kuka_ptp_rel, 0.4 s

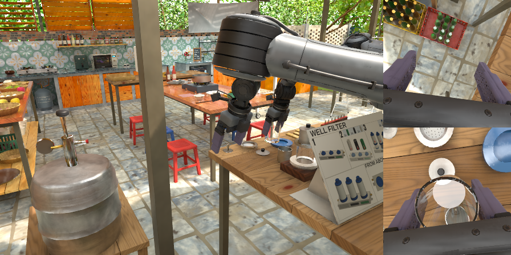R joints 105 51 -122 98 -63 -10 -22, 555 -354 929, 28 -11 -95, -38 -93 0, 74. L joints 107 33 -104 109 -71 -5 -29, 526 118 1028, 33 -8 -94, -25 -97 0, 94. Torso joints 412. Base. Camera 127 820 1354, 58 -75 -32, -80 -60 -3

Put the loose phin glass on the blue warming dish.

R: PTP_REL {A1 -2.94, A2 6.39, A3 -0.27, A4 -7.60, A5 3.63, A6 0.75, A7 -9.77}
R: GRIP(64.6)
L: PTP_REL {A1 -0.02, A2 -0.02, A3 -0.02, A4 -0.06, A5 0.03, A6 -0.02, A7 -0.04}
